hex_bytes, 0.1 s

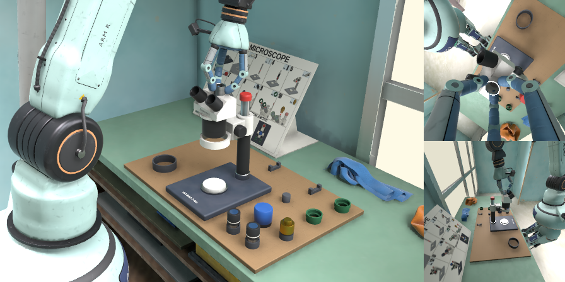R 22 399 1092, -19 97 -18, 75 26 60, 22, tips 0 -20 146, 14 7 145, -18 10 146. Base. Camera 701, 0 44 90, 100 -1 0

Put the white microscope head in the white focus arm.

7FF8048177FF7FC7F2F33800800800800800800800800800800800800
